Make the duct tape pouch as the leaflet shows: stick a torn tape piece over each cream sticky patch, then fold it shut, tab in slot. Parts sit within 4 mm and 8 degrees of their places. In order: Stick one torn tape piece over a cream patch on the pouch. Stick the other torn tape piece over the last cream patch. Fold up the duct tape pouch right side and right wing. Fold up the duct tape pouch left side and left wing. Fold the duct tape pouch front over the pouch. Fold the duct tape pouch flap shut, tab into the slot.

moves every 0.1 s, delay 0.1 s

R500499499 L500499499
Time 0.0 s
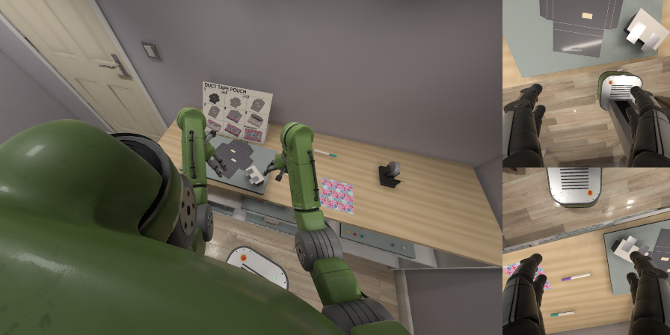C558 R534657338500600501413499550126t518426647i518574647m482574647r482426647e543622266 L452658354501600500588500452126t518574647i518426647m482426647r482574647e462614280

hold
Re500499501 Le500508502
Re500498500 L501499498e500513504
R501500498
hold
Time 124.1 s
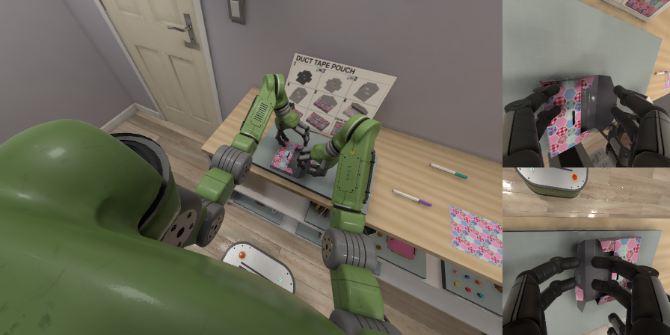C558 R555644343471594515416467543013t519486631i518514631m482515631r482479635e558615265 L547643374547586478578448464079t519548647i518453647m482452646r482548647e486603320

Rr500504497
R502500499500500501500t500495500i500505500m500504500r500496500 Li500498500
R505501495502500504500t500493500i500507500m500506500r500492501
R509503493504501507500i500506500m500506500
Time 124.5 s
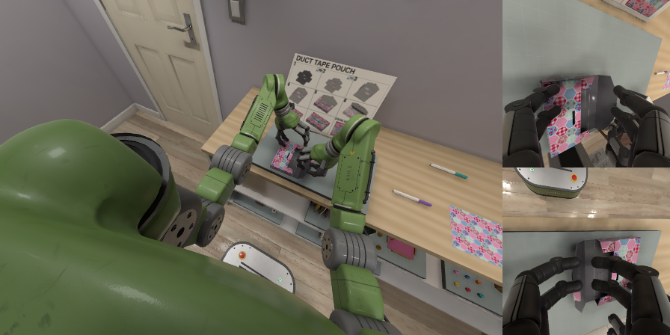C558 R556644343469594516416466542017t519483631i518516631m482516631r482485630e559616263 L547643373547586478578448464079t519548647i518453647m482452646r482548647e486603320

R510506493504501509500
R508507495503500508500 Lm500485500
R504504498
R500503501
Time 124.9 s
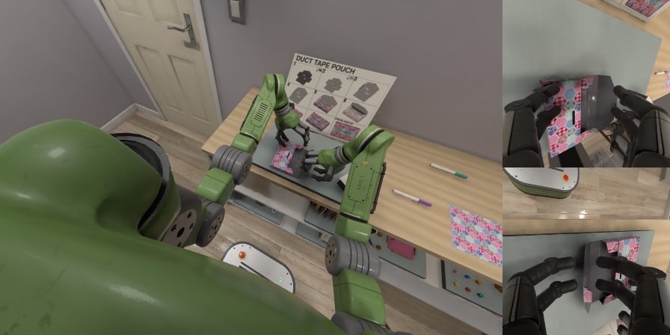C558 R558646341460589520421455541026t519479631i518521631m482521631r482479631e561619260 L547643374547586478578448464080t519548647i518452647m482452646r482548647e486603320

R496507503
R492512504
R491513504e496504499
R492511503e497503499
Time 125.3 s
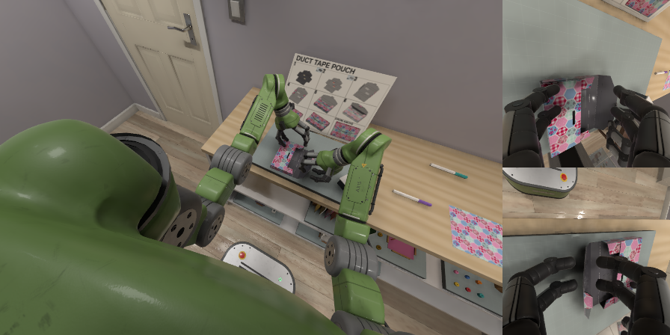C558 R557650342459589520421454541026t519479631i518521631m482521631r482479631e560621260 L547643374547586478578448464080t519548647i518452647m482452647r482548647e486603320

R496506501e498503499 Li500498499
Re500502500
hold
Li500499500
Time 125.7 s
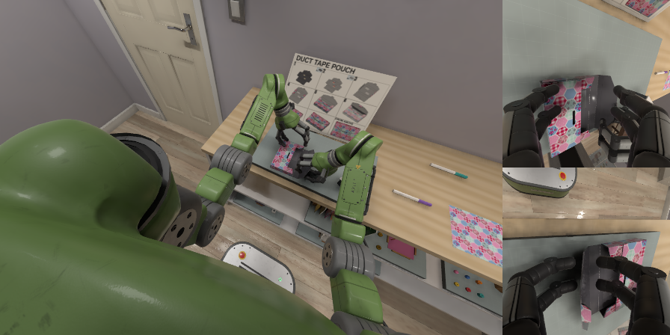C558 R555652342459589520421454541026t519479631i518521631m482521631r482479631e560622260 L547642374547586478578448464081t519548647i518451646m482452647r482548647e486603320

Li500501501
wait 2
Rt500505500i500496500m500496500r500505500 Lm500484499
Rt500506500i500495500m500495500
Ri500495500m500495500r500506500
Rt500503500i500495500m500495500r500506500
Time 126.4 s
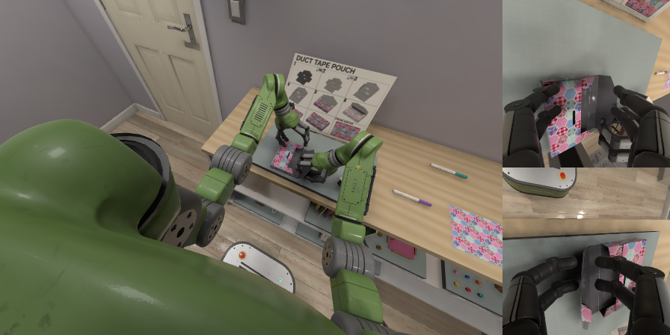C558 R555651342459589521421454541018t519483631i518518631m482518631r482483631e560622260 L547642374547586478578448464080t519548647i518452647m482452647r482548647e486603320

Rt500502500i500495500m500495500r500506500
Rt500503500i500495500m500495500r500506500
Rt500503500i500495500m500495500r500506500
Rt500504500i500495500m500495500r500506499
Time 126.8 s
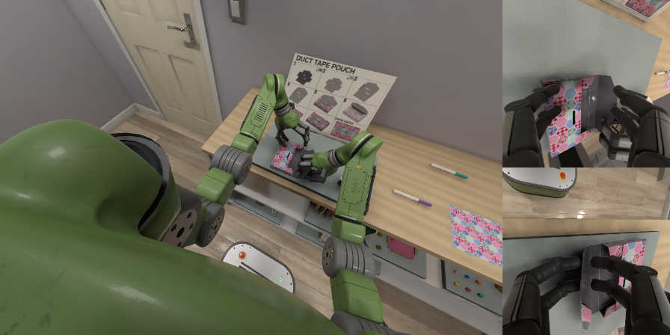C558 R555652342459589521421454541009t519487631i518512631m482512631r482489631e560622260 L547642374547586478578448464080t519548647i518452647m482452647r482548647e486603320

Rt500504500i500495500m500495500r500506499
Rt500504500i500495500m500495500 Li500499500m500483499
Rt500504500i500499500m500499500r500500499
Rt500505499i500500499m500500499r500500499
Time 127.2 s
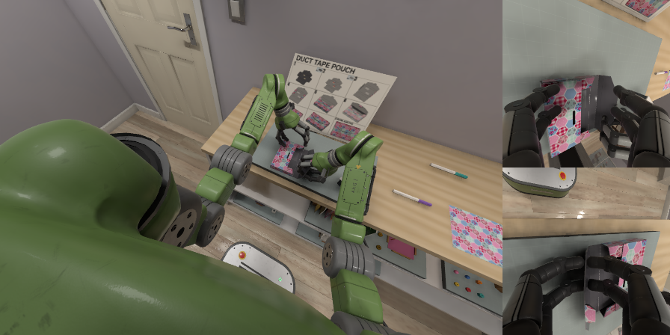C558 R555651342459589521421454541001t519491631i518508631m482508632r482493632e560622260 L547642374547586478578448464080t519548647i518452647m482452647r482548647e486603320

Rt500500499i500497498m500497498r500503498 Lm500483498
Rt500502497i500493496m500493496r500507496
Rt500503497i500489495m500489495r500510495
Rt500505496i500489494m500489494r500511494
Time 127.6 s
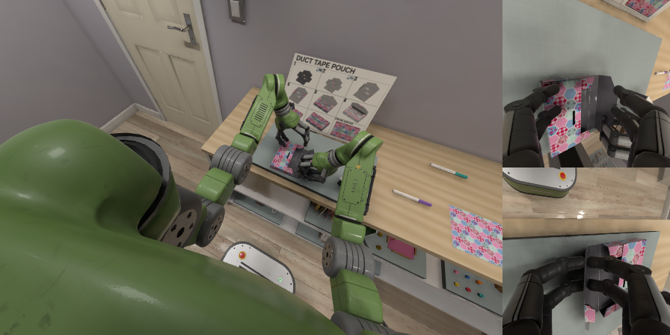C558 R555652342459589521421454541000t519492630i518508631m482508631r482493631e560622260 L547642374547586479578448464080t519548647i518452646m482452646r482548647e486603320

Rt500505497
Lm500483499
hold
hold
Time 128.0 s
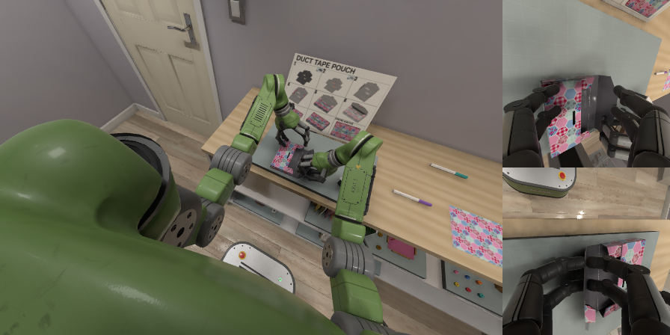C558 R555651343459589521421454541000t519493630i518507631m482507631r482493631e560622260 L547643373547586479577448464080t519548647i518452646m482452646r482548647e486603320

R500499500499500498500
R499498501498500495500 Lm500482499
R497495501497500492500 Li500498501
R495493502495500490500
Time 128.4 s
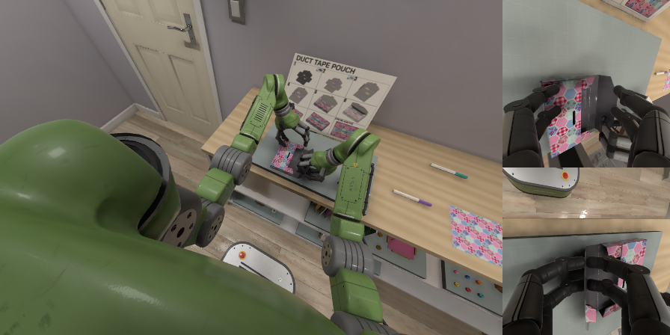C558 R554650343465592518418460542000t519493630i518507631m482507631r482493631e558620261 L547642373547586479578448464080t519548647i518452646m482452646r482548647e486603320

R494493503494500489500
R492492503494499488500
R491493504494499487500
R490494505493500486500
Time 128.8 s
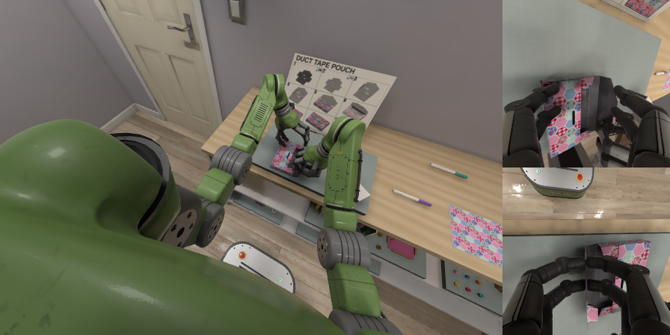C558 R552648344479597511414477545000t519493630i518506631m482506631r482493631e555615265 L547642374547586479578448464080t519548647i518452647m482452646r482548647e486603320

R490495505493500487500
R490496505494499488500 Li500499500
R493498503496499492500
R496500501
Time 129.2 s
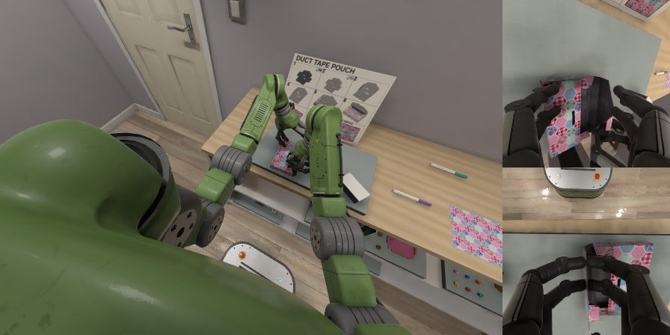C558 R549646346499600501411499546000t519493630i518506631m482506631r482493631e549607272 L547642374547586479578448464080t519548647i518452647m482452646r482548647e486603320

hold
R499501500 Lm500483499
hold
hold
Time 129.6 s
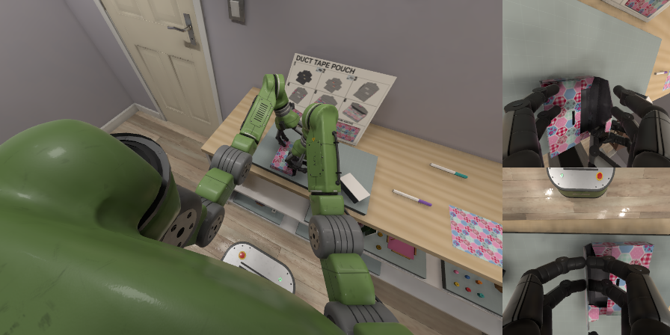C558 R549646346500600501411500546000t519493630i518506631m482506631r482493631e549607272 L547642374547586479578448464080t519548647i518452647m482452646r482548647e486603320

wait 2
Rt500503498i500491494m500491494
Rt500502499i500495497m500495497r500505497
Rt500499500i500499500m500499500r500501500
Ri500501500m500501500r500499500
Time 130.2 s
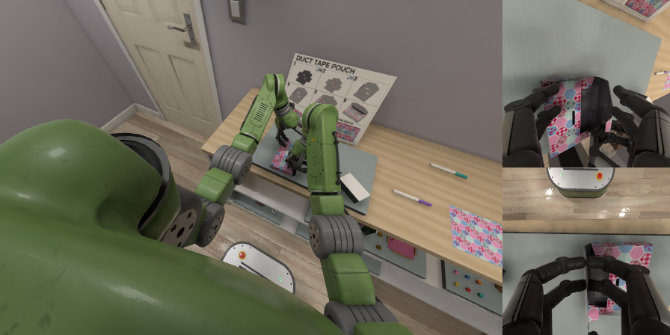C558 R549646346500600501411499546000t519493630i518507631m482506631r482493631e549607272 L547642374547586479578448464080t519548647i518452647m482452646r482548647e486603320

Rt500498500i500502500m500502500r500499500
R500501500500500500500t500498500i500502500m500503500r500498500
Rt500496500i500503500m500504500r500497500
Rt500491500i500510499m500510499r500490499
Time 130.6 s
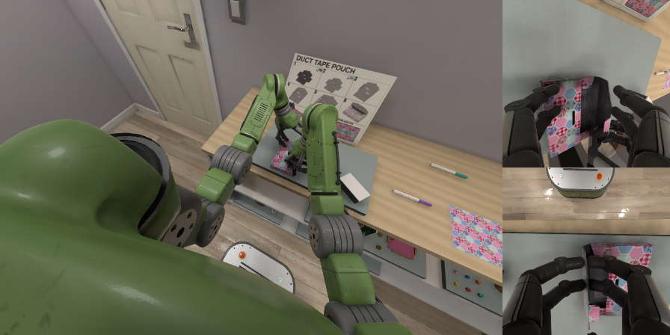C558 R549646346499600501411499546002t519491630i518508631m482508631r482491631e549607272 L547642373547586478578448464080t519548647i518452647m482452646r482548647e486603320

Rt500486500i500514499m500514499r500486499
Rt500483501i500518500m500517500r500483500
Rt500483504i500519504m500519504r500482504
Rt500485509i500519511m500518510r500482511
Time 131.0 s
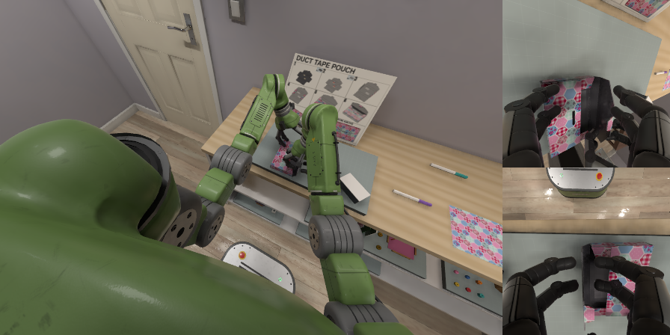C558 R549646346499600501411499546034t519474631i518524631m482524631r482476631e549607272 L547642373547586478578448464080t519548647i518452647m482452646r482548647e486603320

Rt500484515i500515514m500516514r500485514
Rt500487512i500511510m500511510r500489510
Ri500509506m500510506r500491506
Rm500506503
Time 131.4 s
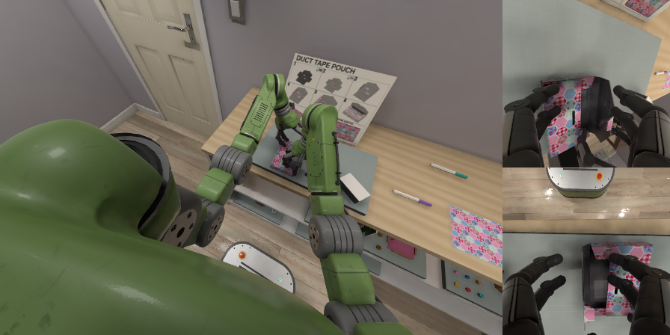C558 R549646346499600501411499546072t519455646i518543645m482543644r482457644e549607272 L547642373547586478578448464080t519548647i518452647m482452646r482548647e486603320

hold
Rt500498500
hold
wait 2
R499498500501500501500
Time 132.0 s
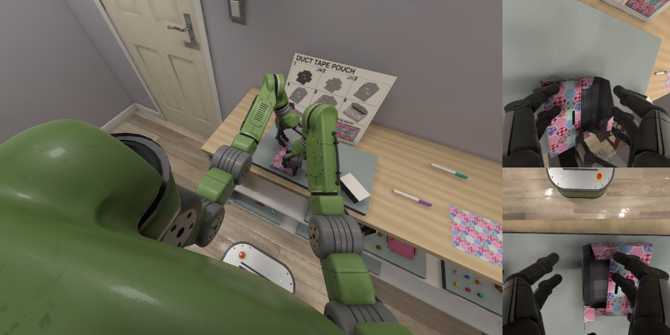C558 R549646346499600501411499546080t519452647i518548646m482548647r482452646e549607272 L547642373547586478578448464080t519548647i518452647m482452646r482548647e486603320

R498494501502500504500e502496498 Le498507499
R496490503503500507500e504495499
R494487504505500510500e506498499
R493484505506500511500e507501498
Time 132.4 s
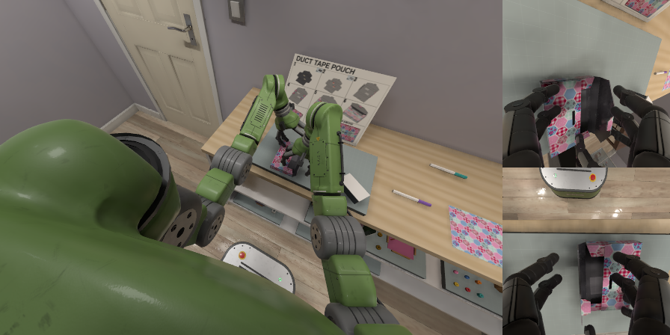C558 R546642347490599506412488545080t519452647i518548646m482548647r482452646e550606271 L547643373547586478577448464080t519548647i518452647m482452646r482548647e487604320

R492484505506501512500e507501498 Li500498500
R491487505505501511500e505503501 Lm500484499e498505499
R489490506504500508500
R487496507502500505500
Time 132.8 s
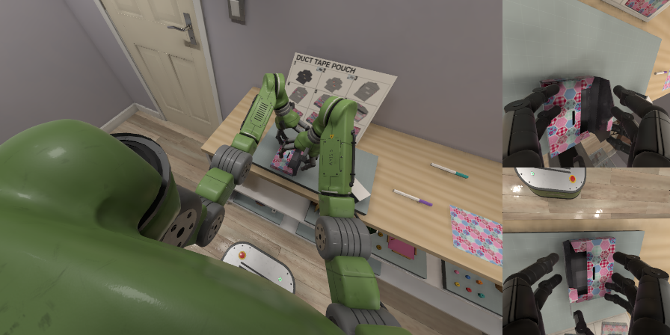C558 R542636349476596513415473545080t519452647i518548646m482548647r482452646e552606271 L547642374547586478577448464080t519548647i518452647m482452646r482548647e486603320

R484502508
R484505508
R485508508
R488508506
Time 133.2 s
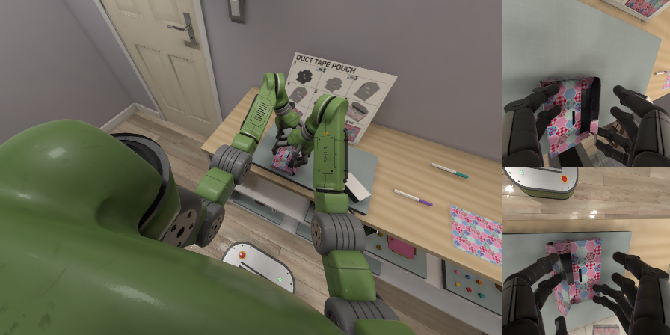C558 R535637353474596513415470545080t519452647i518548646m482548647r482452646e550607274 L547642373547586478577448464080t519548647i518452647m482452646r482548647e487603320

R491507504
R495505502
hold
R503498498
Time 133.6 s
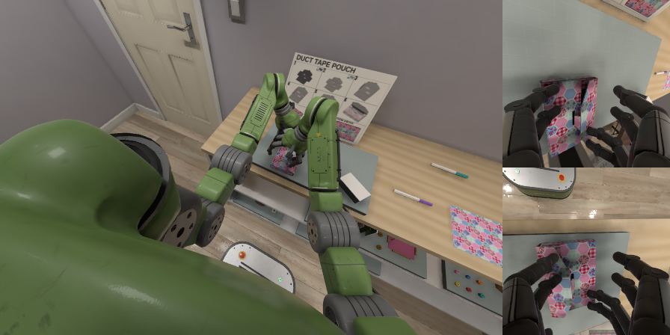C558 R532639355474595514415470544080t519452647i518548646m482548647r482452646e549608275 L547642373547586478577448464080t519548647i518452647m482452646r482548647e486603320

R508496496
R511497494r500500501
R511501494
R513504493501500501500
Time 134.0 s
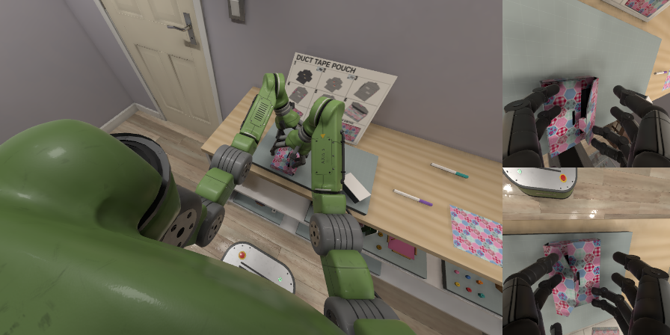C558 R536638353473595514416470544080t519452647i518548646m482548647r482452647e550608273 L547642373547586478577448464080t519548647i518452647m482452646r482548647e486603320

R518508491501500502500
R520510490502500504500
R518512491503500505500
R513513493502500504500
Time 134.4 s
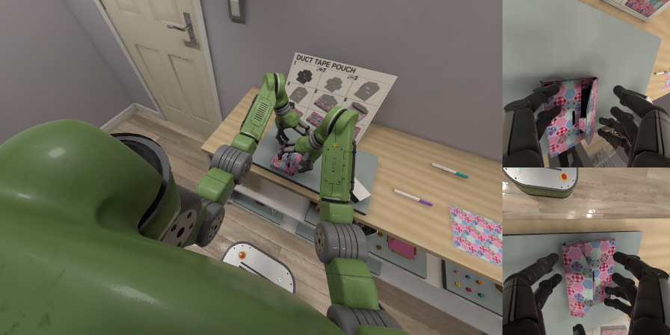C558 R543642349469594517417465543080t519452647i518548646m482548647r482452647e553612269 L547642373547586478577448464080t519548647i518452647m482452646r482548647e486603320

R506512497
R501508499500500501500
hold
hold
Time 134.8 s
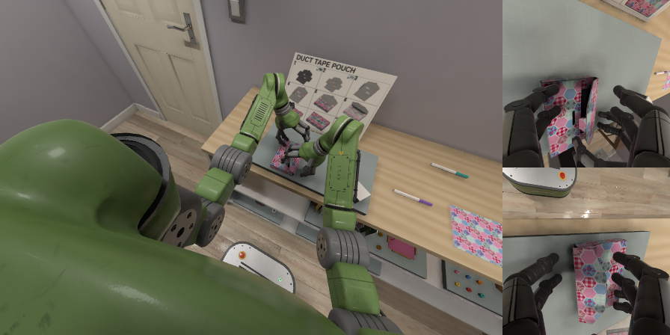C558 R545646348466592518418462543080t519452647i518548646m482548647r482452647e555616266 L547642373547586478577448464080t519548647i518452647m482452646r482548647e486603320

R500499500
R500494501
R498489502
R491485505499500498500
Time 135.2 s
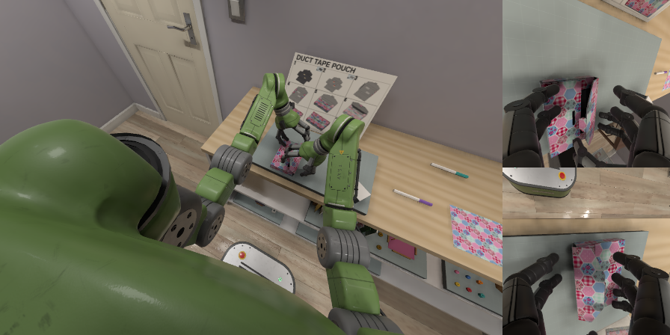C558 R545644348466592518418462543080t519452647i518548646m482548647r482452647e555615266 L547642373547586478577448464080t519548647i518452647m482452646r482548647e486603320

R483484509498500496500
R477485512497500495500
R476488513497500495500
R480491511
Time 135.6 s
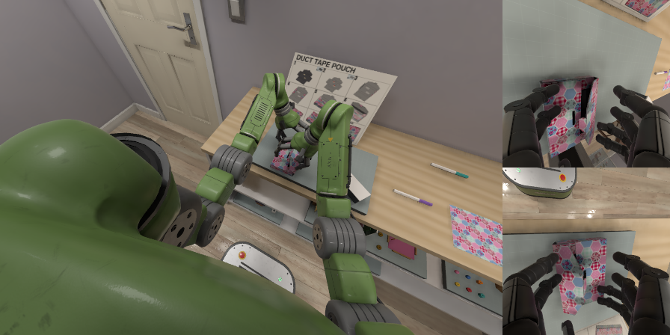C558 R536638353473595514416469544080t519452647i518548646m482548647r482452647e551608273 L547642373547586478577448464080t519548647i518452647m482452646r482548647e487603320

R487494507500500499500
R493499503
R496503501
R496506501
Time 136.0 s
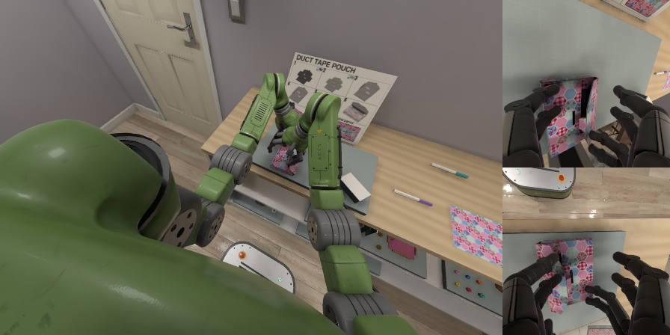C558 R532637355474596514415470544080t519452647i518548646m482548647r482452647e548607276 L547642373547586478577448464080t519548647i518452647m482452646r482548647e486603320

R495508502
R496508502 Li500497499
R498506501r500500499 Lm500483499
hold
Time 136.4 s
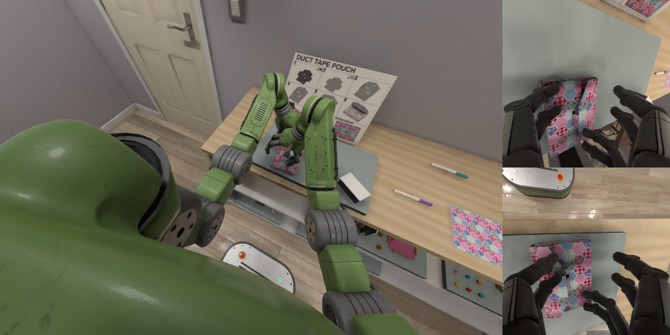C558 R530640356474595514415470544080t519452647i518548646m482548647r482452647e548609276 L547642373547586478577448464080t519548647i518452646m482452646r482548647e487603320

R501500499 Li500498500
R504497497
R508495495
R511497494 Li500499501
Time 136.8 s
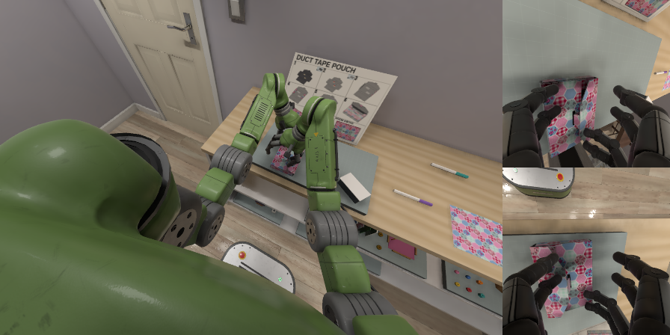C558 R532639355474595514415470544080t519452647i518548646m482548647r482452646e549609275 L547642373547586478577448464081t519548647i518451646m482452646r482548647e487603320

R513500494
R518505491501500502500
R522507489502500503500
R522510489502500504500
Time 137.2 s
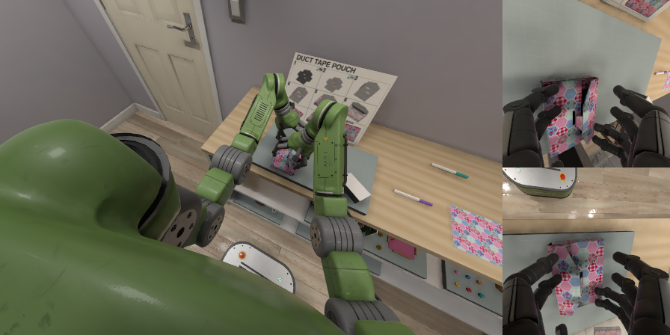C558 R538640352472595515416468544080t519452647i518548646m482548647r482452646e551610272 L547642373547586479577448464080t519548647i518452646m482452647r482548647e487603320

R518513491502500505500 Li500499501
R511514494501500504500
R504512498
R501507500
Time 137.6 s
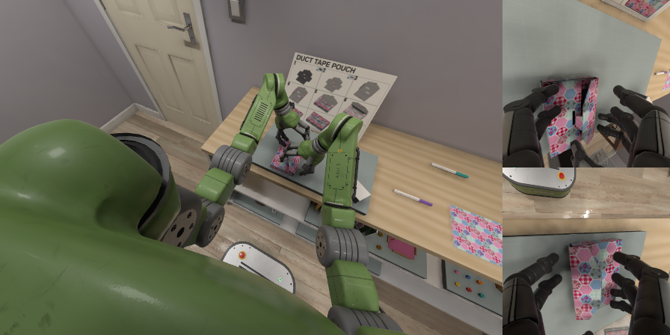C558 R544645349466592518418462543080t519452647i518548646m482548647r482452646e555616267 L547642374547586479578448464081t519548647i518451646m482452647r482548647e486603320

hold
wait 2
R499500500 Li500500501m500482499
R497501501
R495501502500499500500
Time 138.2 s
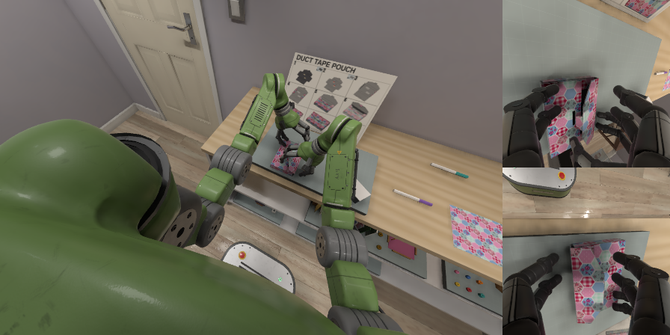C558 R544646349466593517418462543080t519452647i518548646m482548647r482452646e555617267 L547642374547586479578448464080t519548647i518452647m482452647r482548647e486603320

R493500503
R493499503
R495498503
Li500499500
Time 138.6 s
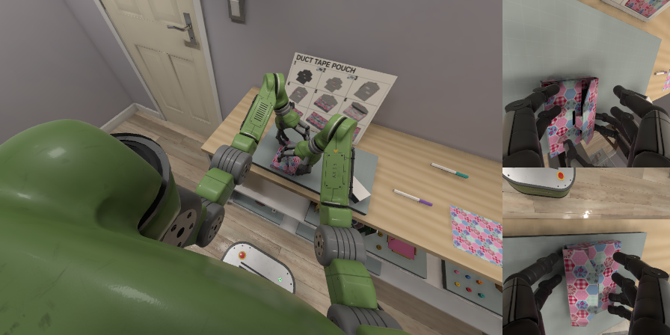C558 R541646350466593517418462543080t519452647i518548646m482548647r482452646e554616268 L547642374547586479578448464080t519548647i518452647m482452647r482548647e486603320

R499499500 Lm500482498
hold
R500500500
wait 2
R499500500501501500500
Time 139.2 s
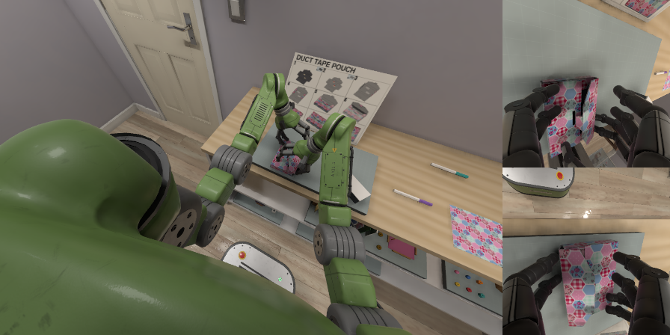C558 R541646350466593517418462543080t519452647i518548646m482548647r482452646e554616268 L547642373547586479578448464080t519548647i518452647m482452647r482548647e486603320

R498500501
R498500501
R498500502 Lm500481498
R498500502
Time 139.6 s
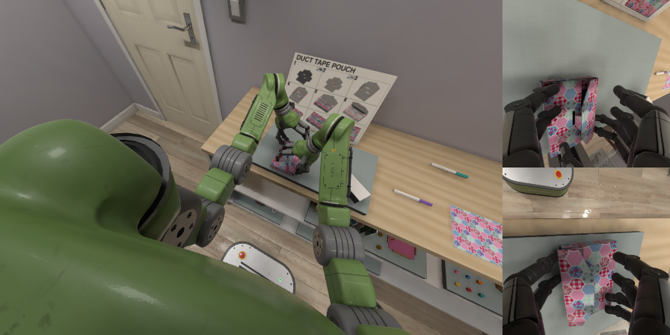C558 R540646351466592518418462543080t519452647i518548646m482548647r482452646e553616268 L547642374547586479577448464080t519548647i518452647m482452647r482548647e486603320

R498500501r500501501
Rt499501500 Li500499500
hold
Rt499502499
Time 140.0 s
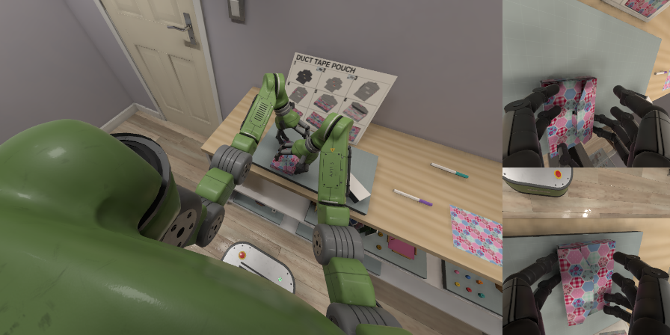C558 R539646351467592518418462543081t518451646i518548646m482548647r482451647e553616268 L547642374547586479577448464080t519548647i518452647m482452646r482548647e486603320

Rr500502500
hold
Rt500502500
Rr500502500
hold
R501500499
R502500499t501502501r500503500
R504499498499500500500
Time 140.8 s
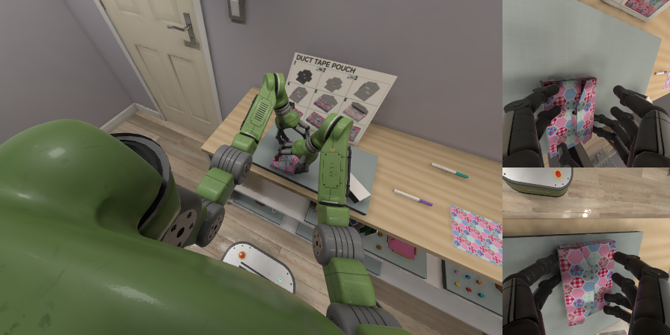C558 R539646351466592518418462543080t518452646i518548646m482548647r482452647e553616268 L547642373547586478577448464080t519548647i518452647m482452646r482548647e486603320

R507498498499500499500r500501500
R513497499498500497500t500499500r500499500
R518497500497500495500
R519497502497500493500
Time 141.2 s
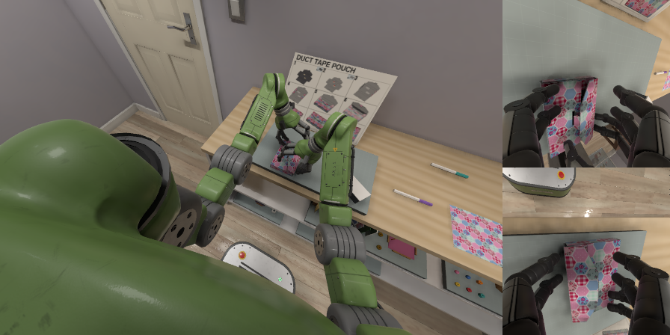C558 R544645350469594516417465544079t519453647i518548646m482548647r482453647e555614269 L547642373547586478577448464080t519548647i518452647m482452646r482548647e486603320

R519498503496500492500
R515498503497500494500
R509499502498500496500
R504500501
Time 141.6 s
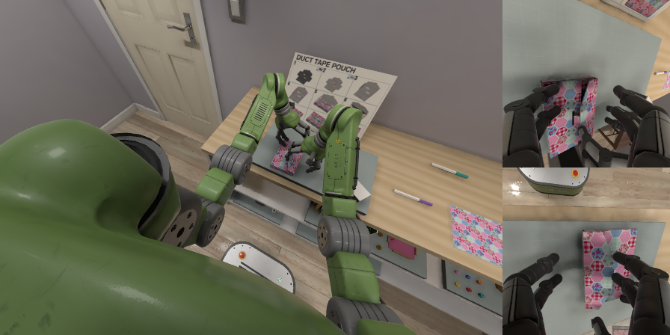C558 R551644351478597512414475545079t519452647i518548646m482548647r482453647e555610272 L547642373547586478577448464080t519548647i518452647m482452646r482548647e486603320

R501500500
hold
hold
Lm500482499
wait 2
R500502500
R500504500
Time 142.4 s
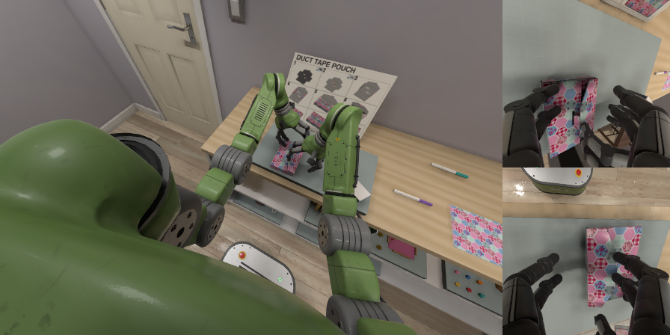C558 R552644351479597511414476545079t519452647i518548646m482548647r482453647e555610272 L547642373547586478577448464080t519548647i518452647m482452646r482548647e486603320

R500504500499500499500
R500504500499500498500
R500503500
hold
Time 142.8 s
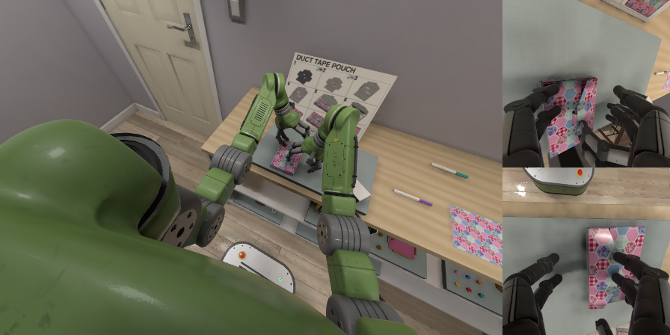C558 R552646351481598510414478545079t519452647i518548646m482548647r482453647e555610273 L547642373547586478577448464080t519548647i518452647m482452646r482548647e486603320

hold
hold
hold
R500501500499500499500
R500502500499501498500 Li500498500
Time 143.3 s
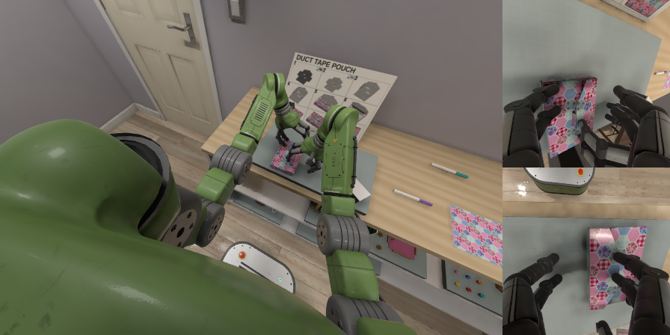C558 R552647351481598510413479545079t519452647i518548646m482549647r482453647e555610273 L547642373547586478577448464080t519548647i518452647m482452646r482548647e486603320

R499503500499501498500
R499504500499500498500m500499500
R499503500
R500503500
